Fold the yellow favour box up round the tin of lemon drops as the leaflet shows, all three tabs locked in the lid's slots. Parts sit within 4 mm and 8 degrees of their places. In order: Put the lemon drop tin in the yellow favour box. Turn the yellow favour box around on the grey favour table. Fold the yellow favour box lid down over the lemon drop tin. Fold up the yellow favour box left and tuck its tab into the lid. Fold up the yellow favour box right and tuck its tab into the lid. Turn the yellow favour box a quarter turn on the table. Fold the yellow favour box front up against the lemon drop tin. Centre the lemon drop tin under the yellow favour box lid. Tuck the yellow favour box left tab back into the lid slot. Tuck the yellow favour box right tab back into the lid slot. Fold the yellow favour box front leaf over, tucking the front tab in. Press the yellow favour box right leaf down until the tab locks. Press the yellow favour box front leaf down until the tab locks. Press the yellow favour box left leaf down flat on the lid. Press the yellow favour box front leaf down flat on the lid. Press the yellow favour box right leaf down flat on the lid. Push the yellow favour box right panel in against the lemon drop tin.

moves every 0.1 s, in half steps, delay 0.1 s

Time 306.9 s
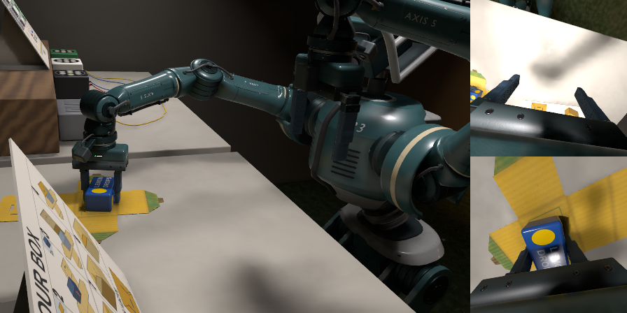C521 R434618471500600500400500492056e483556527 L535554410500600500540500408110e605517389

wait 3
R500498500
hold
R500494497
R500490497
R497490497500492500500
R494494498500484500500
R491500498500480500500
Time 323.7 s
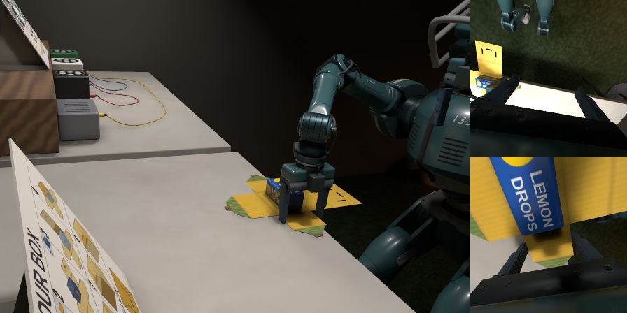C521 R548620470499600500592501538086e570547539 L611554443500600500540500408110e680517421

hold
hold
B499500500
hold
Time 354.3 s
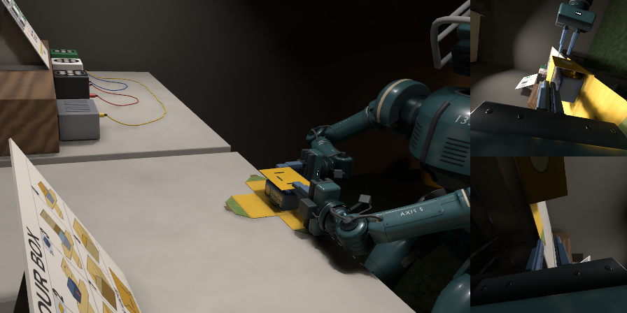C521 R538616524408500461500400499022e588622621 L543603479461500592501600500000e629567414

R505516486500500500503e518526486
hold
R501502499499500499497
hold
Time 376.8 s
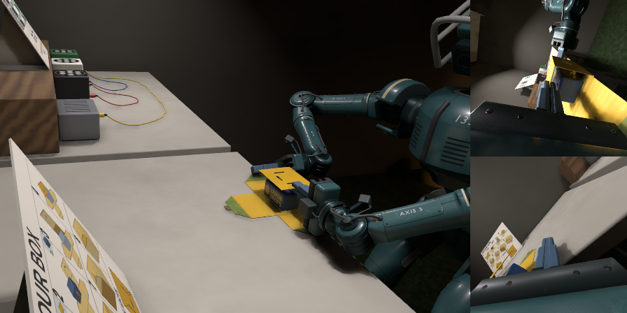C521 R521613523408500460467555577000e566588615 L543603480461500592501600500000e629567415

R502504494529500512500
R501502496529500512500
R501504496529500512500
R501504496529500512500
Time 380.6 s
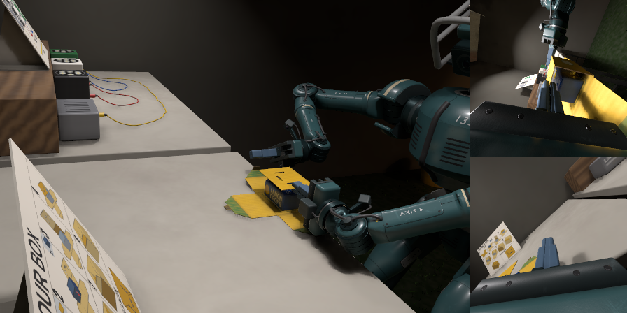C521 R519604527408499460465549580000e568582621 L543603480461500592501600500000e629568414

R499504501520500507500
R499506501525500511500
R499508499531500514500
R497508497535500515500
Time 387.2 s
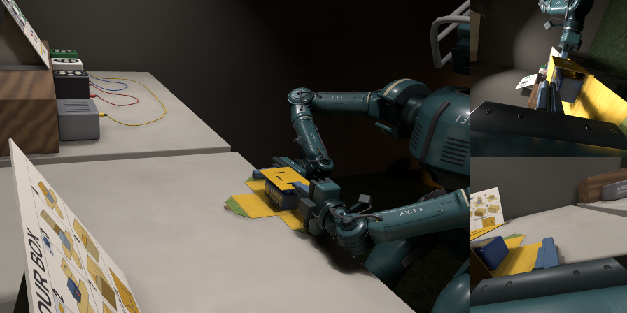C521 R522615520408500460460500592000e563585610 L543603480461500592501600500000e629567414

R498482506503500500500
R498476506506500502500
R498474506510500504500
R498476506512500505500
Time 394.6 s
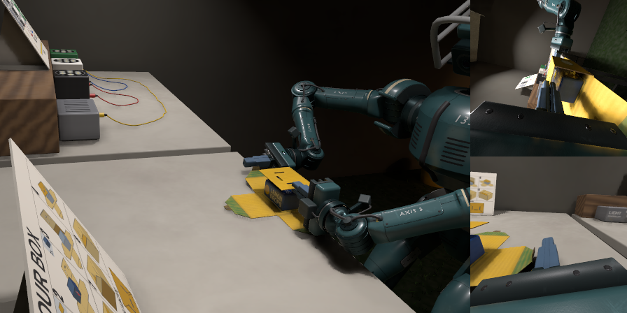C521 R515610528408500460461476589000e567581618 L543603480461500592501600500000e629567414

R497496497465500485500
R497496497465500485500
R497496497465500485500
R497496497465500485500
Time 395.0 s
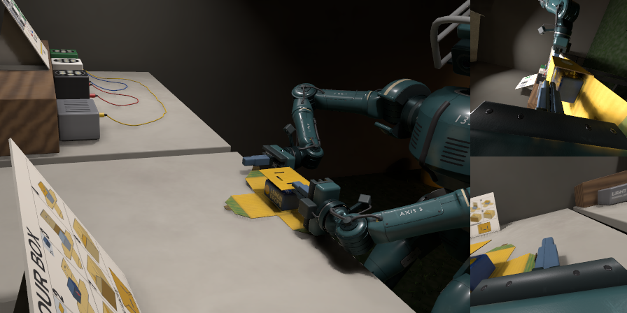C521 R514609527408500460460508591000e568583619 L543603480461500592501600500000e629567414

R498496496465500485500e499502499
R500494494465500485500
R501494493465500485500
R501498493465500485500
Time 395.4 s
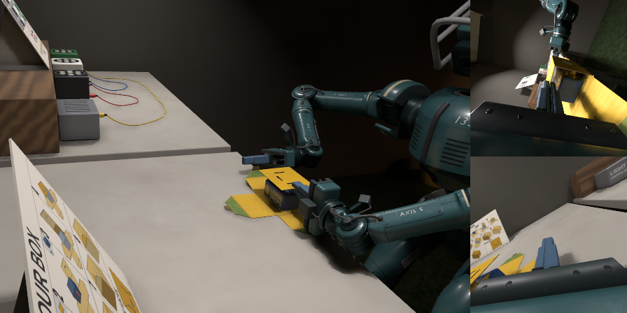C521 R514608526408500460463535586000e568584619 L543603480461500592501600501000e629568414

R502500491465500485500
R501498490465500485500
R499498489467500486500
R501502487469500486500
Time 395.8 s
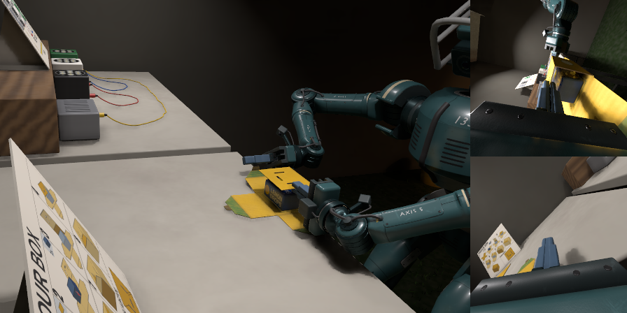C521 R514608525408500460468559574000e567587618 L543603480461500592501600500000e629568414

R502504489480500490500
R504508490490500496500
R502510494496500499500
R501512496
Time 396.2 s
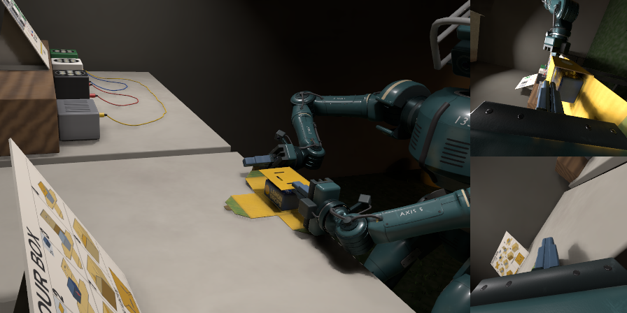C521 R515608523408500461472570566000e567589617 L543603480461500592501600500000e629568414

R501512499
R501514499
R501512499
R501508499
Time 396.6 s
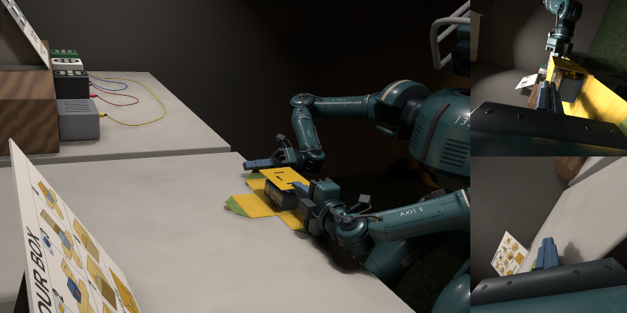C521 R515611522408500461472571565000e567591616 L543603480461500592501600500000e629568414

R501508499501500501500
R501508499506500502500
R501506499514500505500e497492495
R500504497522500509500
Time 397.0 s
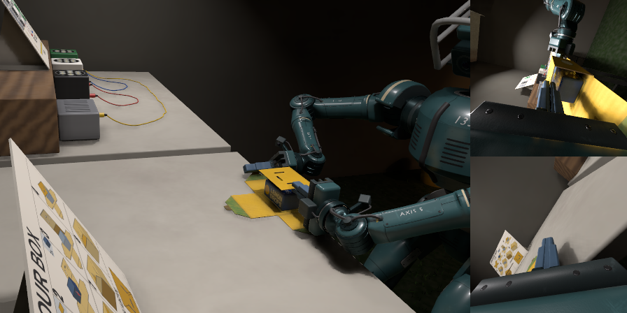C521 R515613522408500461471569566000e567591615 L543603480461500592501600500000e629568414

R500504497529500512500
R503506497533500514500
R502504494535500515500
R504506493535500515500
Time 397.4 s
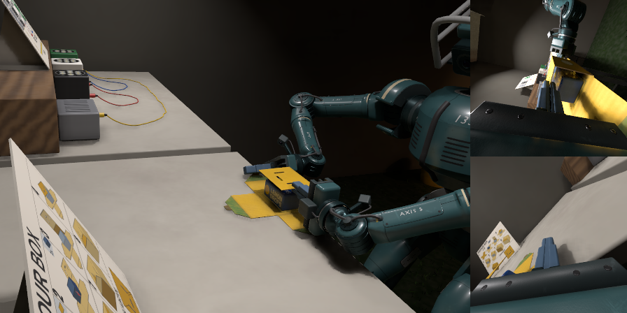C521 R516614521408500461466553578000e566589614 L543603480461500592501600500000e629567414

R502504491535500515500
R502504491535500515500e491486486
R502504494535500515500
R503504497533500514500
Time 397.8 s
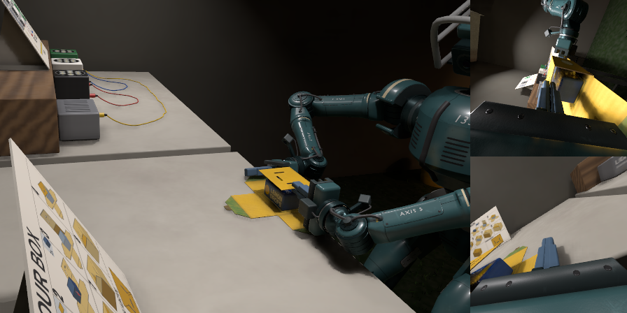C521 R516614520408500460462527588000e564588611 L543603480461500592501600500000e629567414

R501506496529500512500
R501504496523500510500
R501504496516500506500
R501502499510500504500
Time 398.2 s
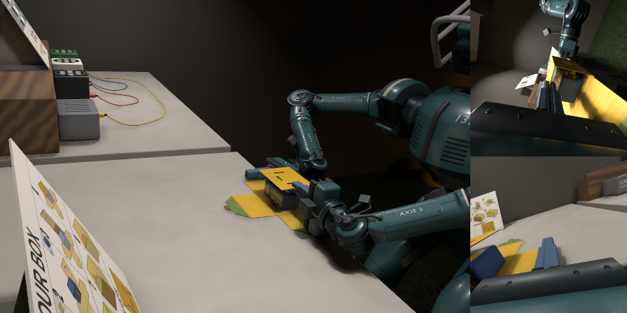C521 R517615519408500460460503592000e563586609 L543603480461500592501600500000e629567415

hold
R500502500
hold
hold
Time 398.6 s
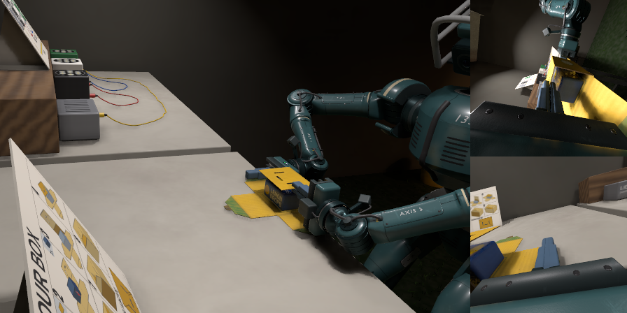C521 R517616519408500460460500592000e563586609 L543603480461500592501600500000e629567415

hold
hold
R499498501
R497496503
R497494503
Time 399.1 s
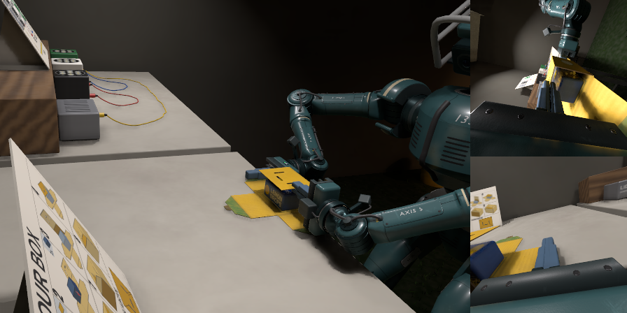C521 R517616519408500460460500592000e563586609 L543603480461500592501600500000e629567415

R496492504
R495490506
R496488504
R499488501
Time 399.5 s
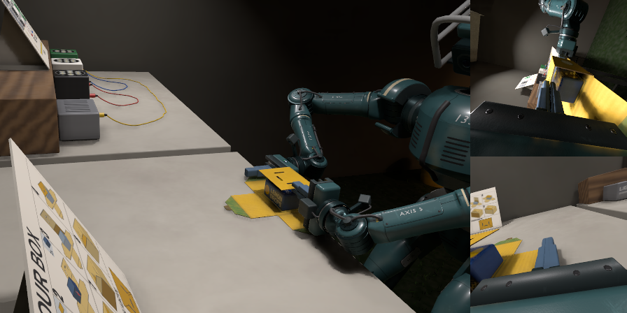C521 R516614520408500460460500592000e563585611 L543603480461500592501600500000e629567415

R500488500
R500490500
R499490499
R499488499
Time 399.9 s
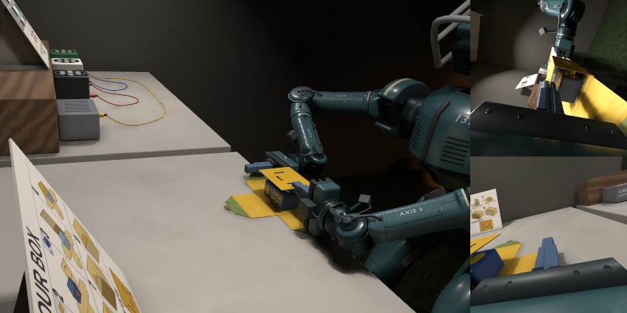C521 R516612520408500460460500592000e564584611 L543603480461500592501600500000e629567415

R500482497503500503500
R503478497506500502500e497482500
R500480500516500506500
R498488506523500510500
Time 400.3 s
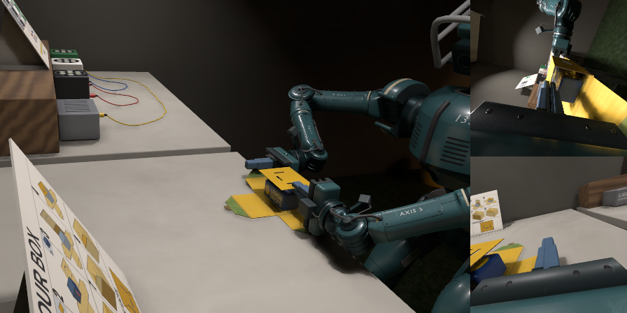C521 R516608519408500460460498592000e563582611 L543603480461500592501600500000e629567414

R494498516531500514500
R493502520535500515500
R491504522535500515500
R491502522535500515500
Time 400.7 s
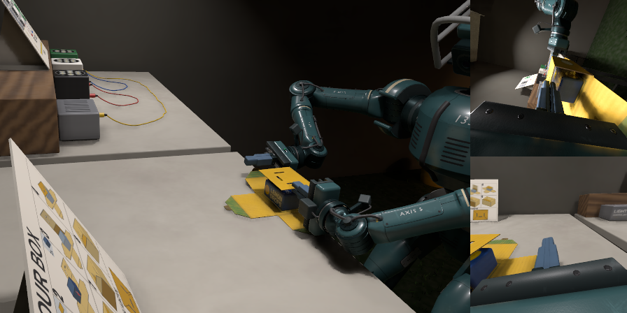C521 R515607522408500460462475589000e564579613 L543603480461500592501600500000e629567414

R491506519535500515500
R495508512535500515500e500486503
R495516509533500514500
R495522509531500514500
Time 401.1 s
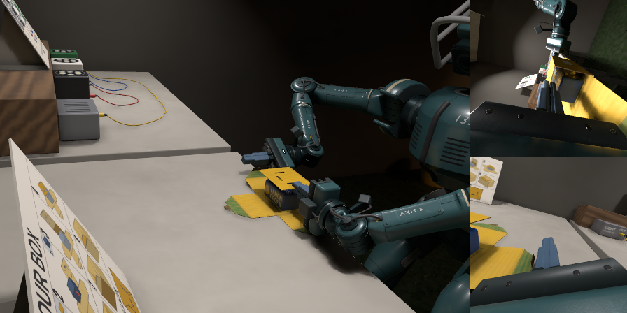C521 R514608526408500460466450579000e565576616 L543603480461500592501600500000e629568414

R496524507525500511500
R500520503520500507500
R500516500514500505500
R500510500507500504500
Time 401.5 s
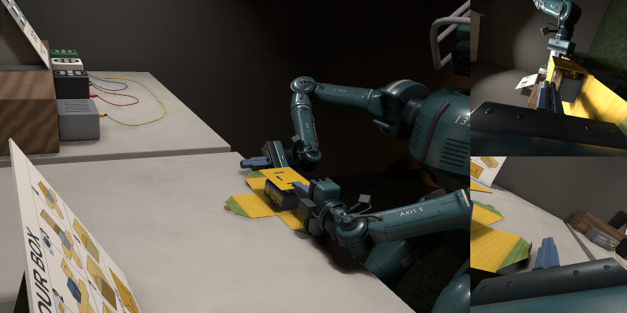C521 R513612527408500460470433568000e565576615 L543603480461500592501600500000e629568414

hold
hold
R497500500
hold
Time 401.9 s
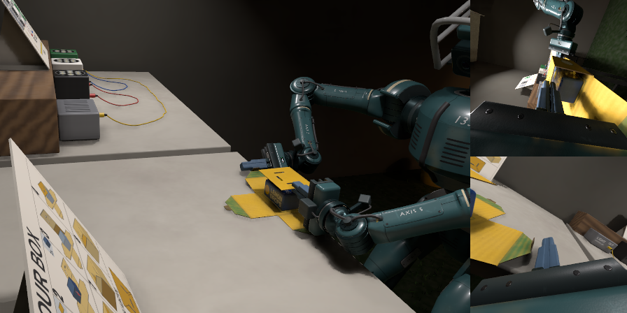C521 R513613527408500460471431566000e564576614 L543603480461500592501600500000e629568414

R500500500503500500500
R501502499504500501500
R500504497507500504500
R500506497515500508500
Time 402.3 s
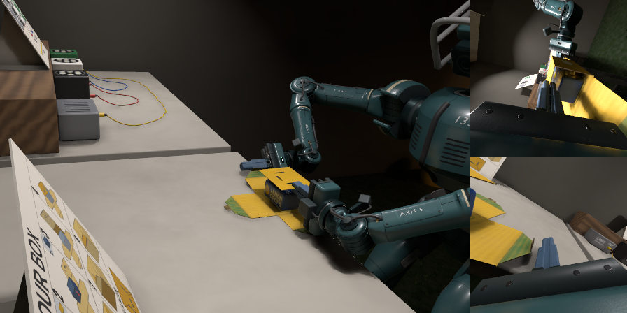C521 R513613527408500460472430565000e564576614 L543603480461500592501600500000e629568414

R504506496522500509500e500510497
R508504494528500511500
R511502491528500511500
R511498488517500507500
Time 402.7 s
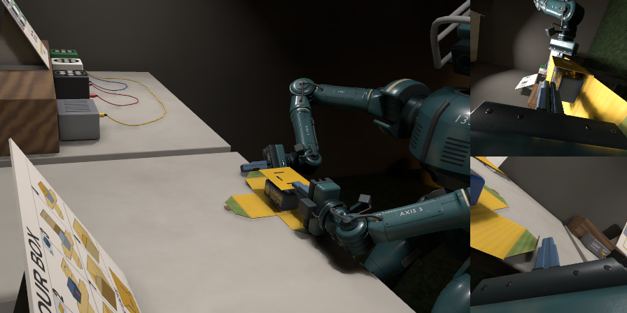C521 R514615526408500460476420554000e564577613 L543603480461500592501600500000e629567414

R509496487504500501500
R508492491
R507488493496500499500
R504484493496500499500
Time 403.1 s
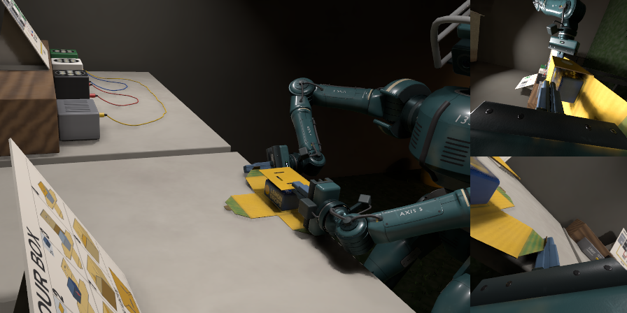C521 R516613524408500460479415549000e563577611 L543603480461500592501600500000e629567414

R502484491496500499500
R502486491
R504486493499500499500
R504484493
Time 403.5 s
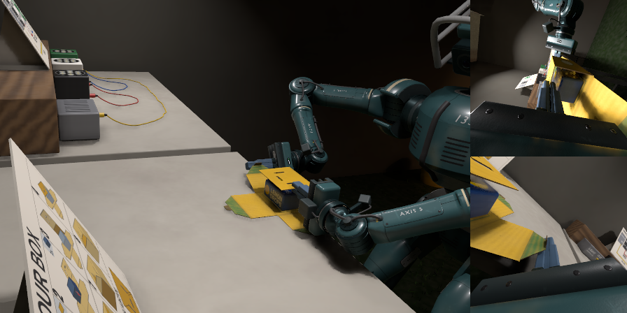C521 R517611522408500460478417551000e563576611 L543603480461500592501600500000e629567414

R504484493
R504486490
R504488490
R504488490
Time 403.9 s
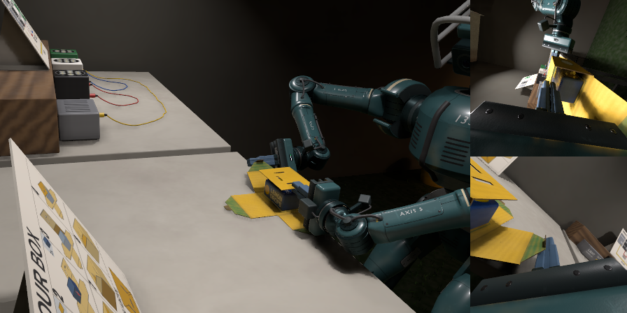C521 R518607521408500460478417551000e562575610 L543603480461500592501600500000e629567414

R502490491
R501494496
R500496497
hold
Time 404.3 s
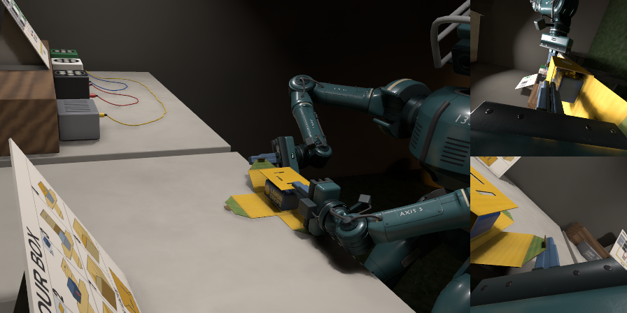C521 R518605519408500460478417551000e562574609 L543603480461500592501600500000e629567414

hold
hold
R501498499
R503496497
R504490493501500501500
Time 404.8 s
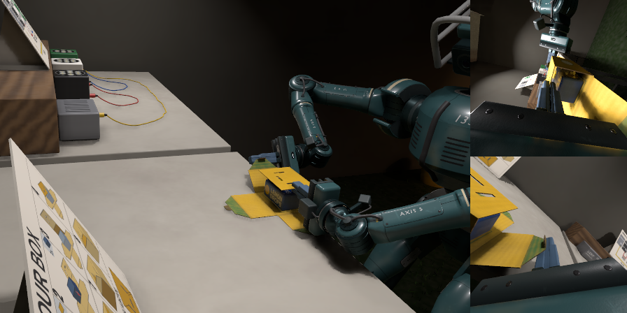C521 R518605519408500460478417551000e562574609 L543603480461500592501600500000e629567414

R505486488504500501500
R506484484504500501500
R507484483506500502500
R509484478506500502500
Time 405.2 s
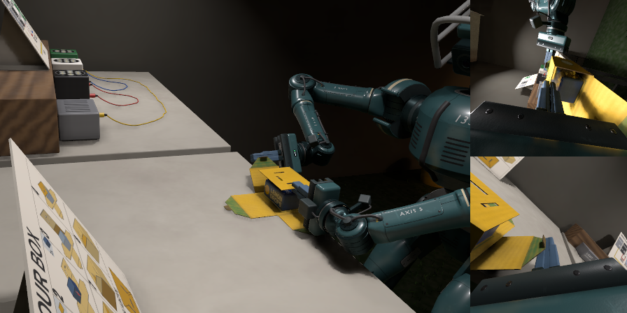C521 R519602517408501460478416549000e561572607 L543603480461500592501600500000e629567414

R508484475506500502500
R508486475506500502500
R507488477507500504500
R508488475507500504500e493484472
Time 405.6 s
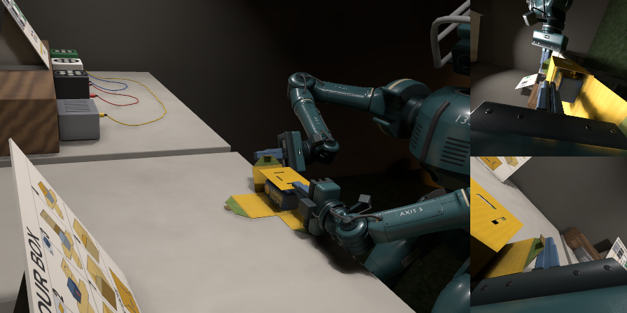C521 R521599512408500460480413545000e560571603 L543603480461500592501600500000e629567414

R511490475507500504500
R513494474507500504500
R513498474509500502500
R511500475510500504500
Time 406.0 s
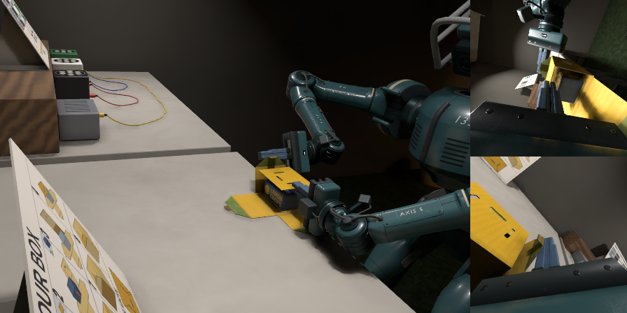C521 R523597507408500460483410541000e558568596 L543603480461500592501600500000e629568414

R511502478510500504500
R509504484510500504500
R505504488510500504500
R504504493510500504500
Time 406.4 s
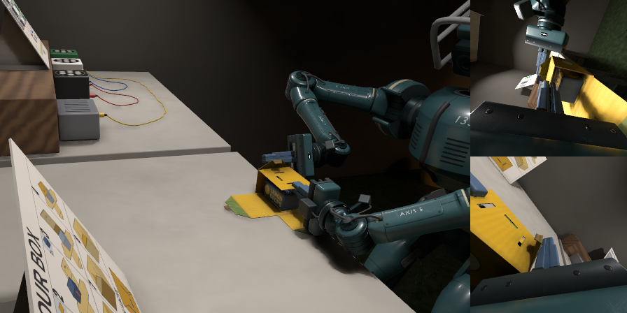C521 R526597502408500460485407534000e557568591 L543603480461500592501600500000e629568414

R502504494510500504500
R501504496507500504500
R501504499506500502500
hold
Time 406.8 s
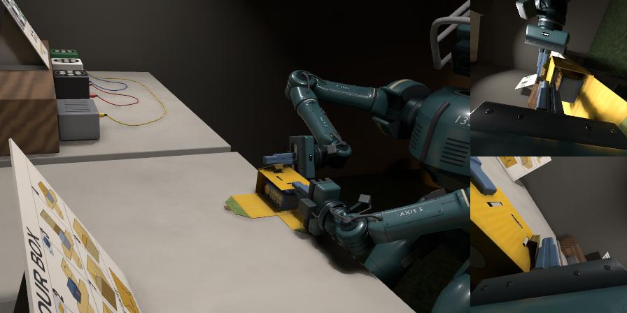C521 R526598501408500461488405528000e557567589 L543603480461500592501600500000e629568414

hold
hold
R499502499
R499502499501500501500
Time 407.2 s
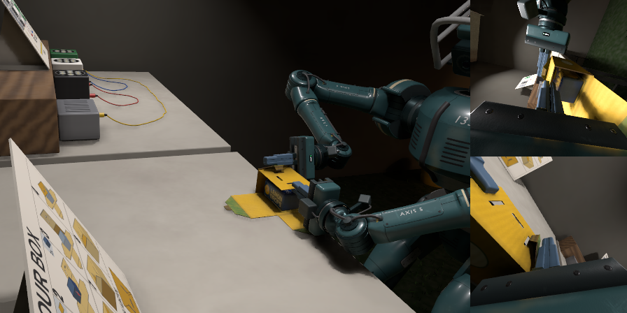C521 R526598501408501461488404526000e557567589 L543603480461500592501600500000e629568414

R500502497503500503500
R498502496503500503500
R498502496506500502500
R500504497506500502500
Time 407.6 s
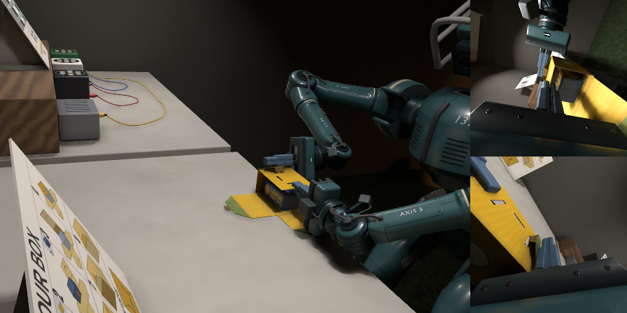C521 R526598501408500461489404525000e557567588 L543603480461500592501600500000e629568414

R500504497506500502500
R500506497504500501500
hold
R501504499501500501500
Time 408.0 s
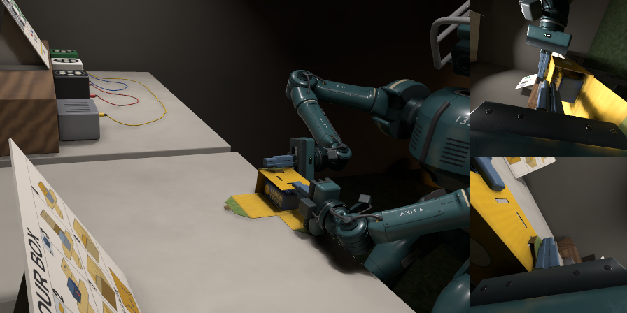C521 R526599500408500461491403521000e557566587 L543603480461500592501600500000e629568414

hold
hold
hold
hold
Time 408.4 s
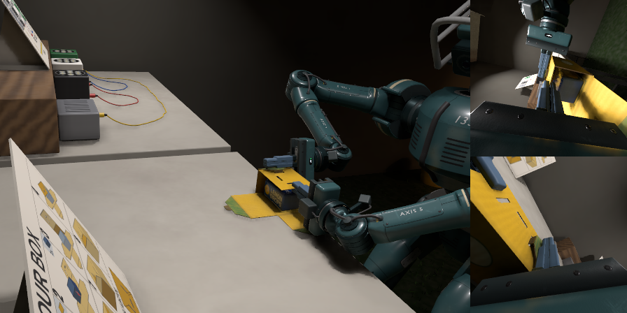C521 R526599500408500461491403521000e557567587 L543603480461500592501600500000e629568414

hold
R501506499
hold
R503508497
R503510497
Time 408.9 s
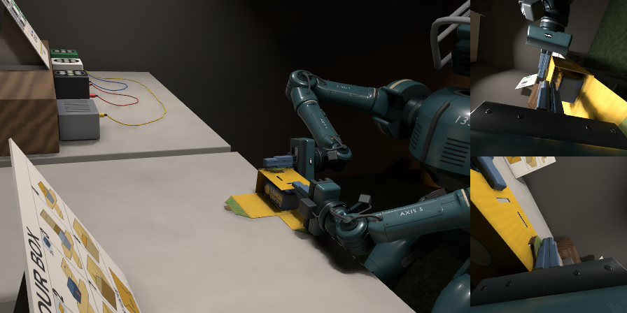C521 R526599500408500461492403521000e557567587 L543603480461500592501600500000e629568414

hold
R503512497
hold
R503514497
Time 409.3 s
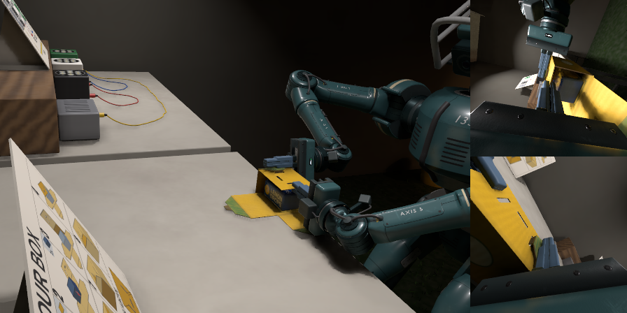C521 R526599500408499461492403521000e557567587 L543603480461500592501600500000e629568414

hold
hold
hold
R503512497500500497500
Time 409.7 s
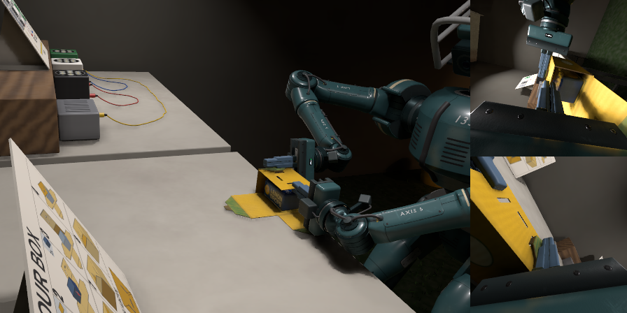C521 R526599500408499461492403521000e557567587 L543603480460500592501600500000e629568414

R503512497500500494500
R503510497498500490500
R503510497495500488500
R503510497495500485500
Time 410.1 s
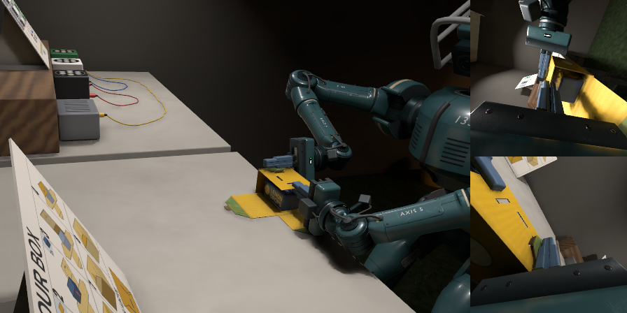C521 R526600500408504461486404522000e557567587 L543603479461500592501600500000e629568414

R503510497495500482500
R504510498496500483500
R504512498496500486500
R503512500498500490500
